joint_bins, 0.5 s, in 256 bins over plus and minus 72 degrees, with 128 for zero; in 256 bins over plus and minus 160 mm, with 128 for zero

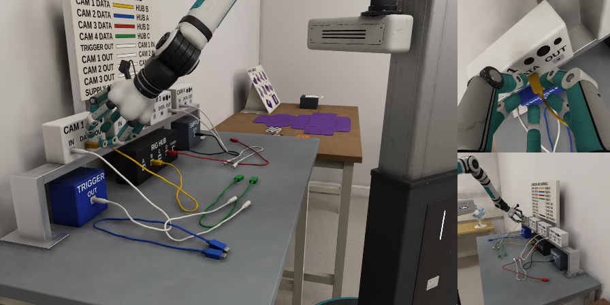R joints -93 68 71 -83 33 -62, 150 776 196, 51 53 -67, -47 -48 -74, 36, tips 0 -26 147, 24 -8 146, 15 21 147, -15 21 147, -25 -8 146. Torso joints 930. Base. Camera -718 922 401, 85 -45 -29, -47 -88 0

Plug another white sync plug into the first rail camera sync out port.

122 112 137 188 148 110 58 128 128 128 128 128 128 128 128 128 128 128 128 128 128 128 128 128 128 128
